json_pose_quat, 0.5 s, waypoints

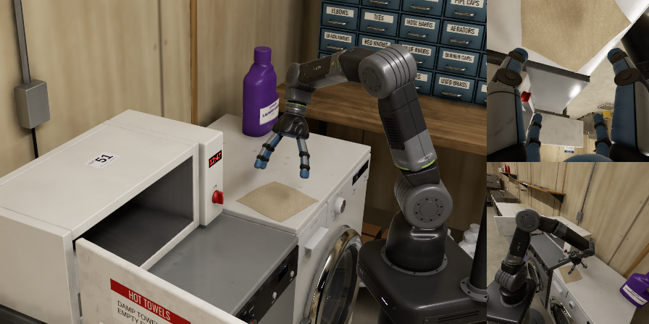R 264 -308 970, 31 36 -88, -33 91 25, 150, tips 0 -86 147, 86 0 147, 0 86 147, -86 0 147. Camera 889 1308 1845, -27 -85 -44, -96 29 2
{"arm": {"position": [0.264, -0.308, 0.970], "rotation": [0.186, -0.143, 0.959, 0.159], "gripper": 0.150, "thumb": [0.000, -0.086, 0.147], "index": [0.086, 0.000, 0.147], "middle": [0.000, 0.086, 0.147], "ring": [-0.086, 0.000, 0.147]}}

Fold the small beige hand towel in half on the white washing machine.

{"arm": {"position": [0.228, -0.310, 0.943], "rotation": [0.100, -0.181, 0.972, 0.113]}}
